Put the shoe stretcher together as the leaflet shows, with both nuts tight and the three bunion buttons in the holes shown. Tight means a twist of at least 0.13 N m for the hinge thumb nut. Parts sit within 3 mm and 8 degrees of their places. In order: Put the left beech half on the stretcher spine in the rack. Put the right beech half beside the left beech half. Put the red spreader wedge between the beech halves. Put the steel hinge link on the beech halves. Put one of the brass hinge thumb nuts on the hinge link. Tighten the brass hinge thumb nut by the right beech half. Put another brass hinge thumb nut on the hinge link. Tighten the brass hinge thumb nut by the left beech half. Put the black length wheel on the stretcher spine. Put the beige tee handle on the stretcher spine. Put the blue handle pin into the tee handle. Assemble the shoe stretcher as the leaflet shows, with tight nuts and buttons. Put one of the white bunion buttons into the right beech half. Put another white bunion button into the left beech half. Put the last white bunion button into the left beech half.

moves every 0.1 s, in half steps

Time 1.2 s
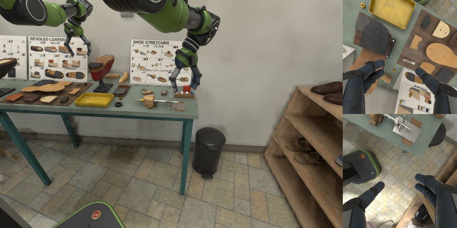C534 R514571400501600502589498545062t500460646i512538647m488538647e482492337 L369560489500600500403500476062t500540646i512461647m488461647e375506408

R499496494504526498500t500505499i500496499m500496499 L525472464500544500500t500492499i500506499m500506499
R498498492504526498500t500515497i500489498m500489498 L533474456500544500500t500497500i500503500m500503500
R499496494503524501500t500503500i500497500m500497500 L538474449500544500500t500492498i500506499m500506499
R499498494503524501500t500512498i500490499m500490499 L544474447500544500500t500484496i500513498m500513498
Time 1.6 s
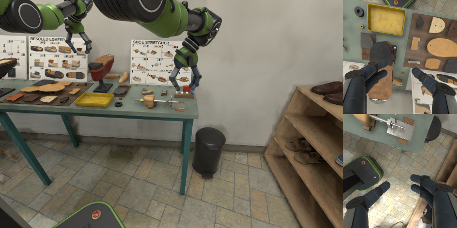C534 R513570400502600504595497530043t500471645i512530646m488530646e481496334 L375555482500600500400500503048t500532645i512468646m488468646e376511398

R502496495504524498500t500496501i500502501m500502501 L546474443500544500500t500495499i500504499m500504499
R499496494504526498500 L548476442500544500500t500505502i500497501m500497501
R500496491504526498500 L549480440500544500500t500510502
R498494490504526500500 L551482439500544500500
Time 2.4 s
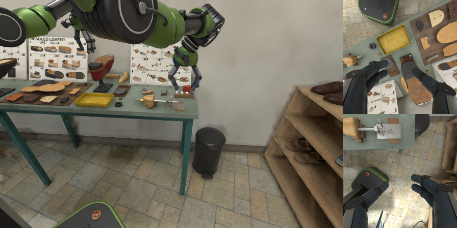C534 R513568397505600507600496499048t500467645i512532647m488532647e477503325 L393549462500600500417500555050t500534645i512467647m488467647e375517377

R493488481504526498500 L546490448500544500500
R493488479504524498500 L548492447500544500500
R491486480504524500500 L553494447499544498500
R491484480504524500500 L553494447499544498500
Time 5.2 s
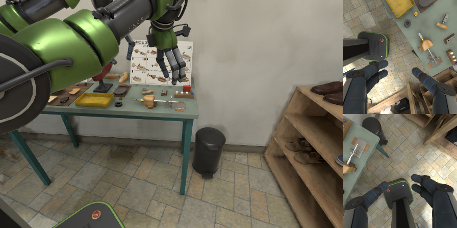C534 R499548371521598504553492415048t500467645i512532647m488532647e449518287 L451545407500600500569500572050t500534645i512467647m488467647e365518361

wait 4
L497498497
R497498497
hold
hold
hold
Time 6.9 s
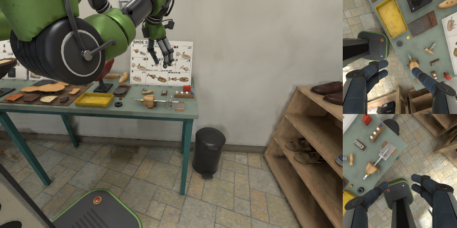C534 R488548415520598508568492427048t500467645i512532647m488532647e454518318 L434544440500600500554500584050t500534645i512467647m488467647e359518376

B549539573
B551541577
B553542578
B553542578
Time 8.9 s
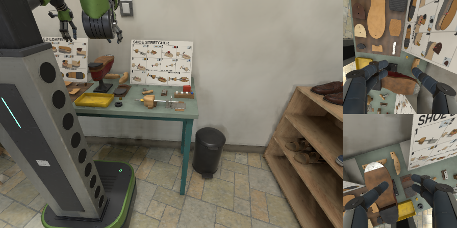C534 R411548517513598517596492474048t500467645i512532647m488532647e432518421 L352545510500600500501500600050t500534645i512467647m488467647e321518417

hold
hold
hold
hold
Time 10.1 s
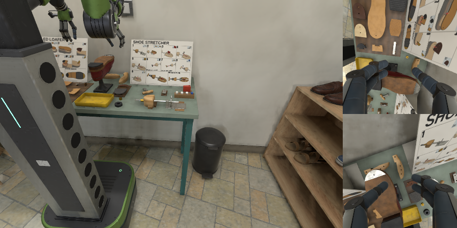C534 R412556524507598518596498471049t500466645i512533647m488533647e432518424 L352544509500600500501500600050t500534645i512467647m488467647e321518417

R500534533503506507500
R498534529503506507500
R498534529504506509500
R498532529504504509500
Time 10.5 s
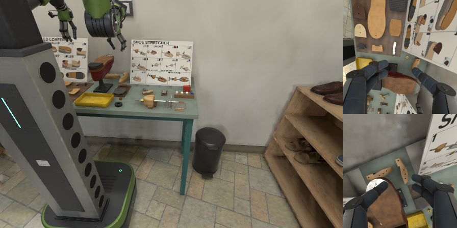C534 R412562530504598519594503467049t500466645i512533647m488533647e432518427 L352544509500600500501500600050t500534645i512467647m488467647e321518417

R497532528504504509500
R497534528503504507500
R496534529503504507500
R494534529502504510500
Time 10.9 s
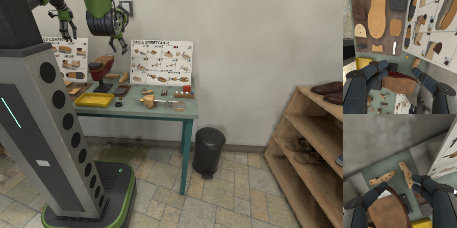C534 R411569536499598521593508465049t500466645i512533647m488533647e432517431 L352544509500600500501500600050t500534645i512467647m488467647e321518417

R494536525502504510500
R495538522502502508500
R497538521503500505500
R499540521503500505500
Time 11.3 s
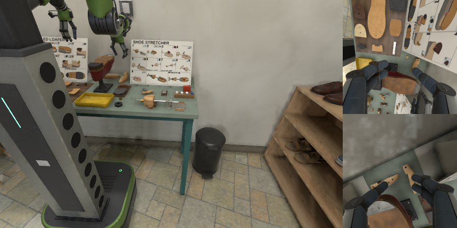C534 R410576540495597522592513464049t500466645i512533647m488533647e432516435 L352544510500600500501500600050t500534645i512467647m488467647e321518417

R499540518503500505500
R499540518503500505500
R500540513503500505500
R499536512
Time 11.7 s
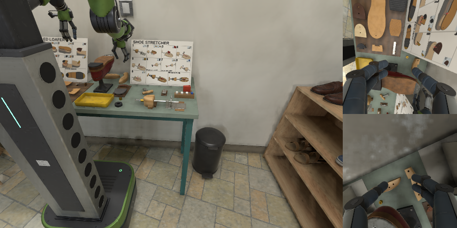C534 R410583544491597523592517464049t500466645i512533647m488533647e432515439 L352544510500600500501500600050t500534645i512467647m488467647e321518417

R499530507502498504500
R500522504
R501512502
R500504500501500502500
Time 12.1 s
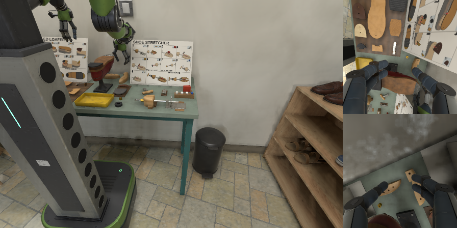C534 R410587545490597523592518465049t500466645i512533647m488533647e432515442 L352544510500600500501500600050t500534645i512467647m488467647e321518417

hold
hold
hold
R501502497
R503504497499500498500
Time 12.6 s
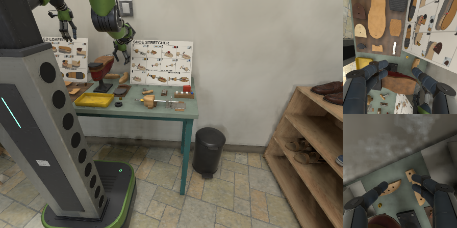C534 R410588545489597523592519465049t500466645i512533647m488533647e433515442 L352544509500600500501500600050t500534645i512467647m488467647e321518417

R505508497498498496500
R505510497498498496500
R505510497498498496500
R505512496498498496500
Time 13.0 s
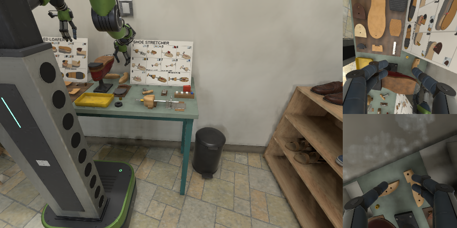C534 R411590545491597522593516466049t500466645i512533647m488533647e433514443 L352544510500600500501500600050t500534645i512467647m488467647e321518417

R506510495498498496500
R505510496498498496500
R505510496498498496500
R505510496498498496500
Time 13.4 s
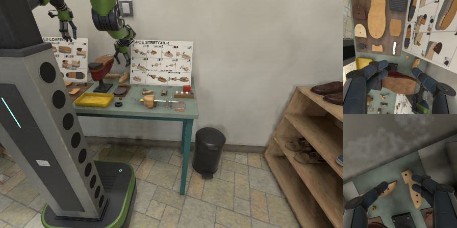C534 R412592544493598521593514467049t500466645i512533647m488533647e433514444 L352544509500600500501500600050t500534645i512467647m488467647e321518417

R505510496498498496500
R505510496498498496500
R505510496498498496500
R505512496498498496500
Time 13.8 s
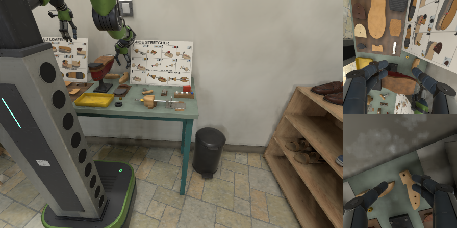C534 R413594544495598519594511468049t500466645i512533647m488533647e433514445 L352544510500600500501500600050t500534645i512467647m488467647e321518417

R506510493498498496500
R504510494498498496500
R504510494497498497500
R504512494497498497500
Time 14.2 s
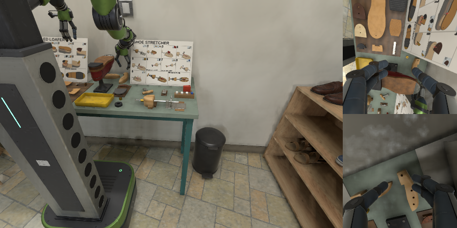C534 R414596543497598518595509469049t500466645i512533647m488533647e433514446 L352544509500600500501500600050t500534645i512467647m488467647e321518417

R504512494498498496500
R504512494498498496500
R502512495498498496500
R502510495498498496500
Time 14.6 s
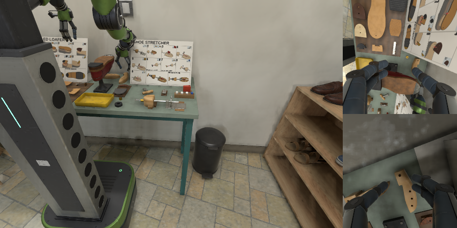C534 R414599542499599516595506470049t500466645i512533647m488533647e432513447 L352544509500600500501500600050t500534645i512467647m488467647e321518417

R502510495
R504510494499498498500
R504512494499498498500
R502510495
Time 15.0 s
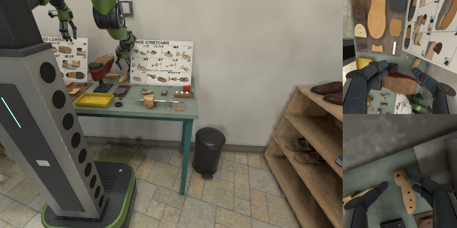C534 R415601541500599516596505471049t500466645i512533647m488533647e432513448 L352544509500600500501500600050t500534645i512467647m488467647e321518417

R501512493
R501512493
R501512493499498498500
R502510495
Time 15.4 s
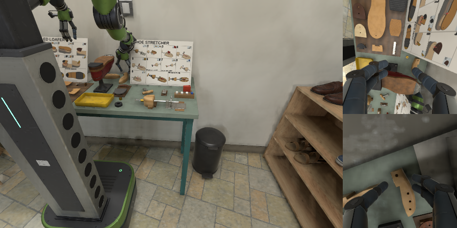C534 R415603541500599515596504472049t500466645i512533647m488533647e432513448 L352544509500600500501500600050t500534645i512467647m488467647e321518417

R501510493
R501512493
R501512493
R502512495
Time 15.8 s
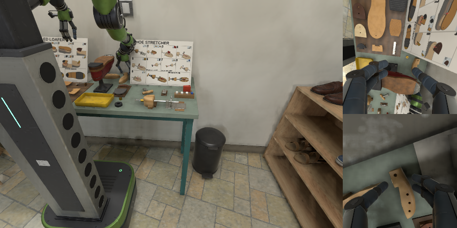C534 R415606540500599515596504472049t500466645i512533647m488533647e432512449 L352544509500600500501500600050t500534645i512467647m488467647e321518417

R502512495
R502512495
R502510495
R500512496
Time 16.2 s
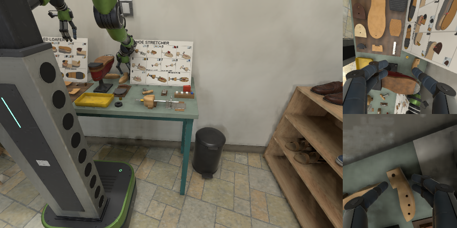C534 R416608539500599515596504472049t500466645i512533647m488533647e433512450 L352544510500600500501500600050t500534645i512467647m488467647e321518417

R501512497500502500500
R499512498
R500510496
R498510496
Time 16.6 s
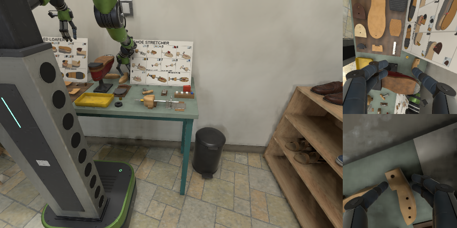C534 R416611539501599515596504471049t500466645i512533647m488533647e433512451 L352544510500600500501500600050t500534645i512467647m488467647e321518417

R500510496
hold
hold
R499500498
hold
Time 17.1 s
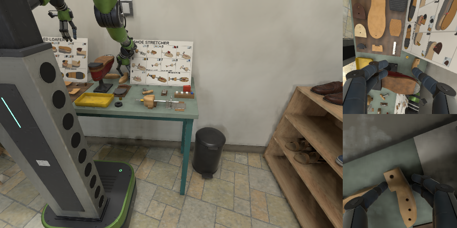C534 R416612539501599515596504471049t500466645i512533647m488533647e433511452 L352544509500600500501500600050t500534645i512467647m488467647e321518417

hold
Rt500505500i500495500m500495500
hold
Ri500495500m500495500
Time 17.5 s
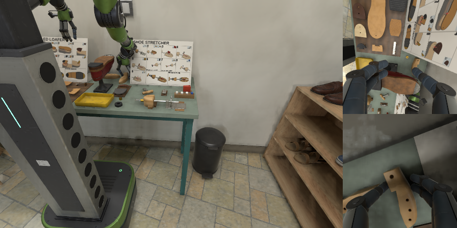C534 R416612539501599515596504471042t500470645i512529647m488529647e433511452 L352544509500600500501500600050t500534645i512467647m488467647e321518417

Rt500504500i500495500m500495500
Rt500504500i500495500m500499500
Rt500499500i500495500
Rt500499500i500495500
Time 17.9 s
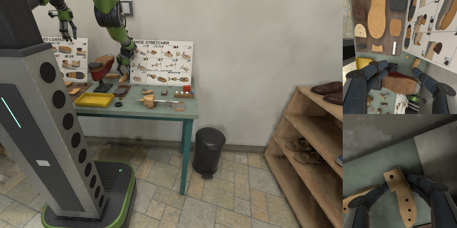C534 R416612539501599515596504471038t500471645i512524647m488529647e433511452 L352544509500600500501500600050t500534645i512467647m488467647e321518417

Ri500495500
Ri500495500
Ri500495500
Ri500495500
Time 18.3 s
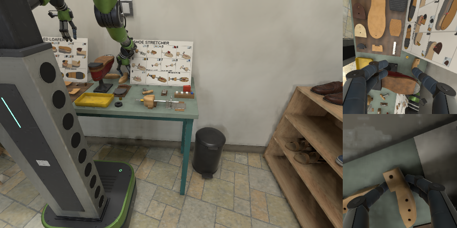C534 R416612539501599515596504471036t500471645i512519647m488529647e433511452 L352544509500600500501500600050t500534645i512467647m488467647e321518417

Ri500495500
Rt500504499i500497499m500496499
Rt500510497i500494497m500492498
Rt500512497i500493497m500491498
Rt500513497i500491497m500491498
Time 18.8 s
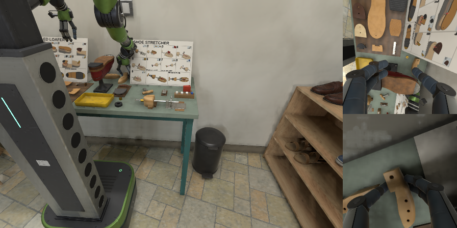C534 R416612539501599515596504471032t500473645i512517646m488526646e433511452 L352544510500600500501500600050t500534645i512467647m488467647e321518417

Rt500512497i500490496
R500496500t500512497i500489496m500491498
R501490502
R501480506502500499500
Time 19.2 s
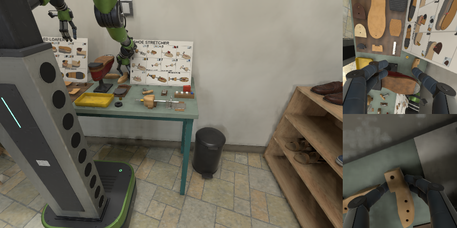C534 R416611539501599515596504471031t500473645i512517646m488526646e433511452 L352544510500600500501500600050t500534645i512467647m488467647e321518417

R501472511504500498500
R498464514505500497500
R499458516505500496500t500513497i500488496m500491498
R499452516505500496500t500515495i500487495m500489497
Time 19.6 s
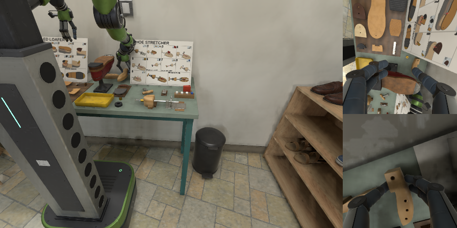C534 R416605542503598518596503471031t500474645i512517646m488525646e432512450 L352544509500600500501500600050t500534645i512467647m488467647e321518417

R499448516505498496500t500517495i500485495m500488497
R497448512506496493500t500518494i500484494m500487496
R493448510507494490500
R490448507507492490500
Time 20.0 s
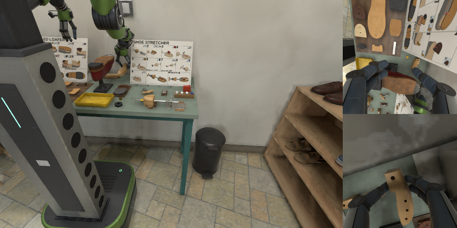C534 R415596545506597522597499474030t500474644i512517646m488525646e432513446 L352544510500600500501500600050t500534645i512467647m488467647e321518417

R487448506507490490500
R488448503507492490500
R491448500505492491500
R495446494501494493500
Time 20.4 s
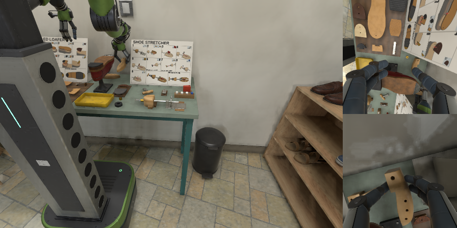C534 R413587546511596526598495479030t500474644i512517646m488525646e431514443 L352544509500600500501500600050t500534645i512467647m488467647e321518417

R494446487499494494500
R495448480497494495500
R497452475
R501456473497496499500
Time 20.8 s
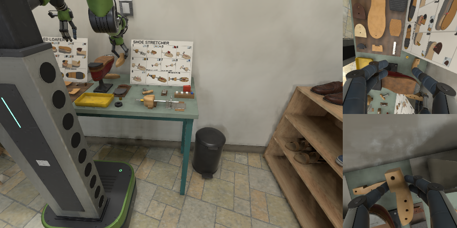C534 R413578542512596525598492482030t500474644i512517646m488525646e431515440 L352544510500600500501500600050t500534645i512467647m488467647e321518417

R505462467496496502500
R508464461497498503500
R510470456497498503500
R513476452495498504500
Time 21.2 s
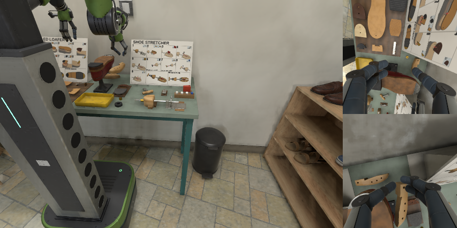C534 R414572536510597524599493484006t500487640i512506642m488516643e431517434 L352544510500600500501500600050t500534645i512467647m488467647e321518417

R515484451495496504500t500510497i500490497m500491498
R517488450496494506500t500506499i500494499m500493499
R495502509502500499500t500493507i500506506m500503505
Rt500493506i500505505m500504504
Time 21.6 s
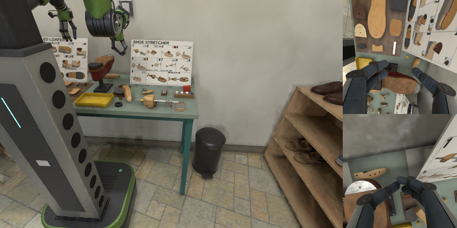C534 R415571532508597523599495486001t500490642i512504644m488512645e432518429 L352544509500600500501500600050t500534645i512467647m488467647e321518417

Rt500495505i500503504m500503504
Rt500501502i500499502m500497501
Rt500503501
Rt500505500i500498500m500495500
